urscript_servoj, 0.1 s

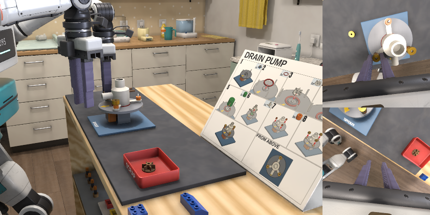R joints 122 50 -105 99 -68 97 3, 446 -260 162, 0 0 -100, 71 -71 0, 34. L joints 119 6 -112 78 -57 80 80, 474 -1 114, 0 0 -100, 29 -96 0, 24. Torso joints 304. Camera 613 -1081 416, 4 95 -32, 100 -4 0
servoj([2.1357, 0.8786, -1.8351, 1.7362, -1.1904, 1.6905, 0.0499]) # right
rq_move(187) # right
servoj([2.0785, 0.1118, -1.9526, 1.3621, -1.0021, 1.3983, 1.3951]) # left
rq_move(208) # left
set_torso([0.304])

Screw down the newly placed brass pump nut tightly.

servoj([2.1357, 0.8775, -1.8351, 1.7359, -1.1903, 1.6906, 0.0505]) # right
servoj([2.0384, 0.1281, -1.8981, 1.3636, -1.0566, 1.4331, 1.0415]) # left
rq_move(254) # left
